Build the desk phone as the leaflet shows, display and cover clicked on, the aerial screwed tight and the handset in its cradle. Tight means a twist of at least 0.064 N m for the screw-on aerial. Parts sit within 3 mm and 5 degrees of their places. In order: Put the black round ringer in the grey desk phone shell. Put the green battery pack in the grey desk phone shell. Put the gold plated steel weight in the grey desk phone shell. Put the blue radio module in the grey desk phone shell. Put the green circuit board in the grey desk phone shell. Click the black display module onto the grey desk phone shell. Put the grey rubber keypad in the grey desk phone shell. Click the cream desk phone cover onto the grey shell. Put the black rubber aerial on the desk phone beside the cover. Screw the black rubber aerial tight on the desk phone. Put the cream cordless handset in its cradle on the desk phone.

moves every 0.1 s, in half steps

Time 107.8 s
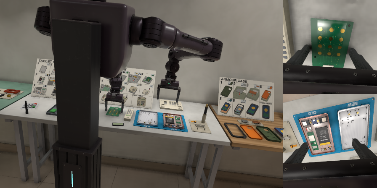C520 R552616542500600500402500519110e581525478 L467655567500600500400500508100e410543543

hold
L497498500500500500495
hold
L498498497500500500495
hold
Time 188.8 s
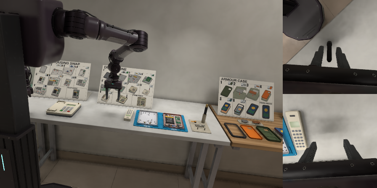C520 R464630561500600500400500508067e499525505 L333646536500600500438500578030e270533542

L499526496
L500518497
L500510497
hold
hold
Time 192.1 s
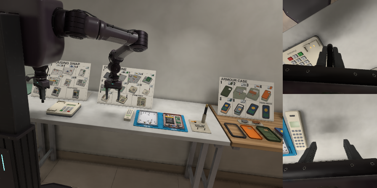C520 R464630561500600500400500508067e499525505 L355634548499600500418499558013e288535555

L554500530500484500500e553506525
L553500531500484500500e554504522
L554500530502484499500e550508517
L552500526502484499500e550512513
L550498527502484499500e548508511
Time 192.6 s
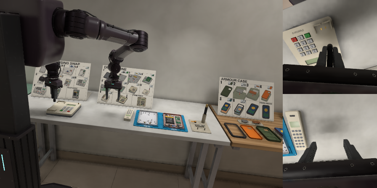C520 R464630561500600500400500508067e499525505 L371635556500600500410500544013e303537560

L549498529500484500500e550506510
L549500529500484500500e552506509
L550502530502482499500e553506508
L551502532502482499500
L551502532500484500500
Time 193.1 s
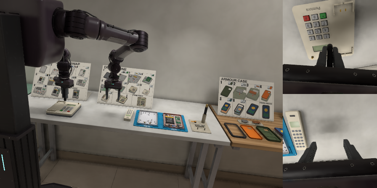C520 R464630561500600500400500508067e499525505 L385635565500600500404499529013e317539562

L553502531500484500500
L553502531502484499500
L550504530502484499500
L542502526500486497500
L533502521500490497500
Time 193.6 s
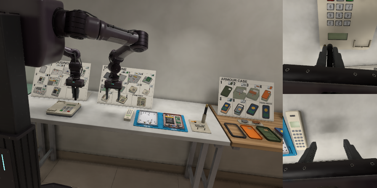C520 R464630561500600500400500508067e499525505 L399636573500600500401500515013e332541561

L522502513502494499500
L513500508500496500500
L504498502
hold
hold
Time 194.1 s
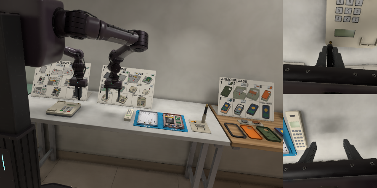C520 R464630561500600500400500508067e499525505 L403637575500600500401500511013e336541560

L497498500
L497500500
L496508498
L493518498
L493520498
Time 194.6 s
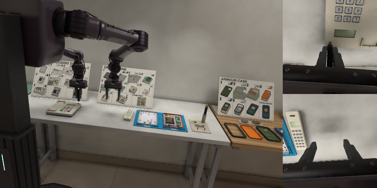C520 R464630561500600500400500508067e499525505 L403640575500600500401500511013e336542559

L494518499
hold
hold
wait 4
L496498498
hold
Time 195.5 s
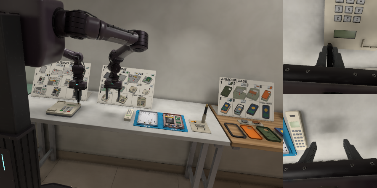C520 R464630561500600500400500508067e499525505 L402642575500600500401500511013e336543559

hold
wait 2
L499502496
hold
L498502497
L499502498
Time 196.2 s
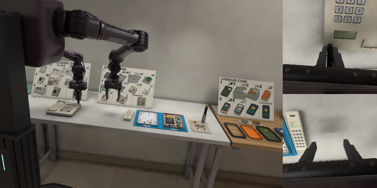C520 R464630561500600500400500508067e499525505 L402642575500600500401500511013e336543559

L499502498
hold
L499500498
L499502498
L498502497
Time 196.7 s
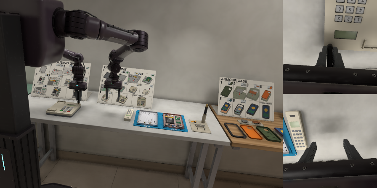C520 R464630561500600500400500508067e499525505 L403643575500600500401500511013e337544558

L498502497
hold
hold
L498500497
L496502498
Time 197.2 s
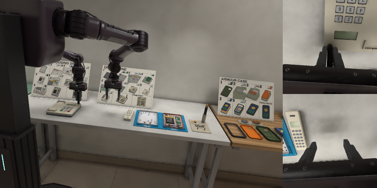C520 R464630561500600500400500508067e499525505 L403644575500600500401500511013e337544558

L496502498
L496498498
hold
hold
L499498498
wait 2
L497498500
L497500500
L497500500501504502500
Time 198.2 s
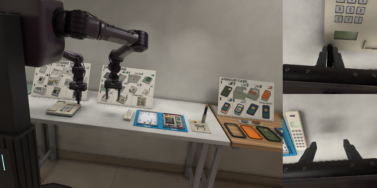C520 R464630561500600500400500508067e499525505 L403644575500600500401500512013e337544558

L497502500501516502500
L497502500500532500500
L497502500502546499500
L497500500502552499500
L497500500500554500500
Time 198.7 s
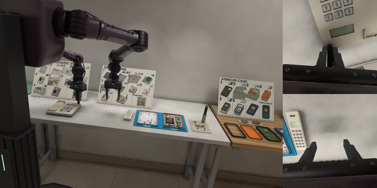C520 R464630561500600500400500508067e499525505 L403644575500600500412500547013e338542559

L499500498500556500500
L499500498500556500500
L499500498500554500500
L496500498500554500500
L497500500500556500500
